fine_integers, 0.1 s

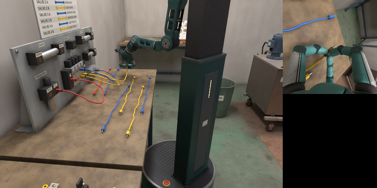R 514 50 875, 55 -32 -77, -16 -95 29, 10, tips 0 -15 136, 7 4 132, -14 8 136. Base. Camera -690 864 1290, 71 -56 -42, -62 -78 -2
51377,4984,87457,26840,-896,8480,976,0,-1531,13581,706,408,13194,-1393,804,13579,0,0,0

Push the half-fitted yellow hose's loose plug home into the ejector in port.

52344,7240,88647,27381,988,9068,0,0,-1036,13217,607,408,13195,-793,204,13072,13,2,-1
